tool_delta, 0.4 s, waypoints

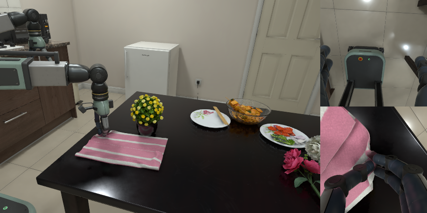R -214 450 723, 0 100 0, -54 0 84, 0, tips 0 -8 146, 12 7 147, -12 7 147. L -638 278 1116, 0 100 0, 96 0 -28, 126, tips 0 75 145, 12 -74 147, -12 -74 147. Camera 469, 2 41 91, 100 -4 0

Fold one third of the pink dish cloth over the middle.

R502478480500500527500t500511495i500494497m500493497 L500500500
